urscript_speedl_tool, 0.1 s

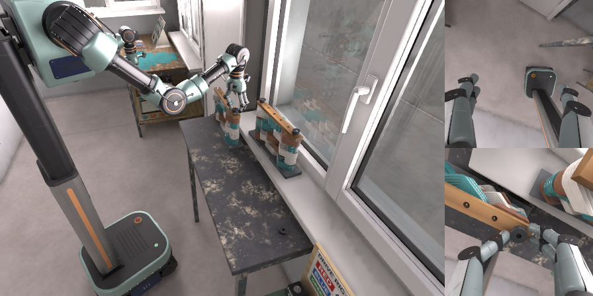R 54 577 999, 0 100 0, 76 0 -65, 30, tips 0 -24 146, 12 23 147, -12 23 147. L -478 607 1378, 0 100 0, 65 0 -76, 126, tips 0 75 145, 12 -74 147, -12 -74 147. Base. Camera 782, 0 62 78, 100 0 0

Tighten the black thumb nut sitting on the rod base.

speedl(in_tool([-0.008, -0.002, 0.001, -0.02, -0.02, -1.20]), a=5) # right
rq_move(195) # right
set_thumb([0.000, 0.000, 0.000]) # right
set_index([0.000, 0.000, 0.000]) # right
set_middle([0.000, 0.000, 0.000]) # right
speedl(in_tool([0.000, 0.000, 0.000, 0.00, 0.00, 0.00]), a=5) # left
rq_move(0) # left
set_thumb([0.000, 0.000, 0.000]) # left
set_index([0.000, 0.000, 0.000]) # left
set_middle([0.000, 0.000, 0.000]) # left
set_base([0.000, 0.000, 0.00])
